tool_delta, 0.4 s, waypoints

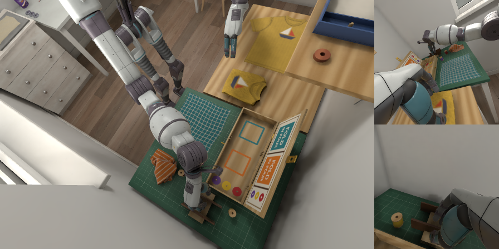R -62 800 -44, 30 94 -17, -51 1 -86, 25, tips 21 35 153, 30 81 155, 6 80 155. L 85 663 600, -1 100 -9, 16 9 98, 56, tips 21 -20 153, 30 -96 155, 6 -96 154. Base. Camera 1666, -16 93 33, 99 17 0

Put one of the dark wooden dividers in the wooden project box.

R494500518500501500501t500500500i500500500m500500500 L500500500500500500501t500500500i500500500m500500500 B500500500
